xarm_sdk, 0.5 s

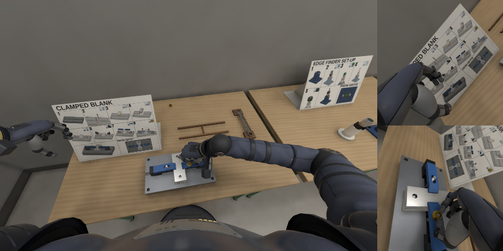R 357 -11 80, -4 -2 -100, 37 93 -3, 4, tips 15 33 107, 19 60 108, 6 44 72, -10 41 64, -22 40 58. L 352 429 273, 0 0 -100, -98 18 0, 49, tips 15 -15 124, 24 -78 125, 6 -79 125, -10 -40 66, -21 -39 60. Base. Camera 124 -2 680, 59 -1 -80, -1 -100 0
right.set_servo_cartesian([356.9, -11.3, 80.4, -178.4, -1.8, 158.4])
right.set_gripper_position(34)
right.move_thumb(15.0, 33.4, 106.8)
right.move_index(19.2, 60.0, 108.2)
right.move_middle(6.1, 44.4, 71.9)
right.move_ring(-9.7, 40.6, 64.4)
right.move_little(-21.6, 39.7, 57.9)
left.set_servo_cartesian([351.7, 429.1, 272.6, -179.9, -0.2, -100.1])
left.set_gripper_position(432)
left.move_thumb(14.9, -14.5, 124.4)
left.move_index(23.5, -78.2, 125.4)
left.move_middle(6.4, -78.6, 125.1)
left.move_ring(-9.7, -40.4, 66.1)
left.move_little(-21.4, -38.8, 59.5)
base.move(0.0, 0.0, 0.0)

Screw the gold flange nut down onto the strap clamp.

right.set_servo_cartesian([355.3, -10.2, 80.3, -178.3, -1.8, 158.4])
right.set_gripper_position(83)
right.move_thumb(13.1, 30.4, 105.9)
right.move_index(23.1, 63.7, 107.2)
right.move_middle(6.1, 44.4, 71.1)
right.move_ring(-9.7, 40.5, 63.9)
right.move_little(-21.4, 39.7, 58.0)
left.set_servo_cartesian([351.2, 429.4, 272.7, -179.9, -0.2, -100.3])
left.set_gripper_position(434)
left.move_thumb(15.0, -14.6, 124.4)
left.move_index(23.4, -78.1, 125.3)
left.move_middle(6.4, -78.4, 125.0)
left.move_ring(-9.7, -40.6, 65.6)
left.move_little(-21.2, -38.6, 59.7)
